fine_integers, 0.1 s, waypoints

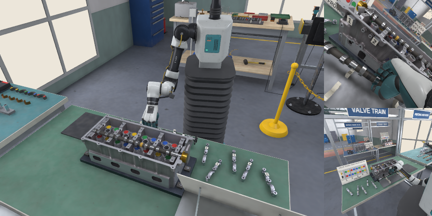R 485 -285 77, -1 7 -100, 99 -11 -2, 16, tips 17 30 124, 22 64 126, 4 58 125, -12 61 121, -28 57 109. Base. Camera 1386 -73 853, -81 -15 -57, -17 99 -3
48497,-28483,7650,-23025,-20535,-616,1614,1689,2988,12402,2246,6384,12631,364,5820,12535,-1225,6117,12109,-2760,5732,10862,0,0,0

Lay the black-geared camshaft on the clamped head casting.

48368,-28514,15098,-23900,-19664,-816,145,1530,6349,10895,2069,4871,12230,417,4925,12117,-1209,5875,12017,-2670,5530,10859,-26,39,4
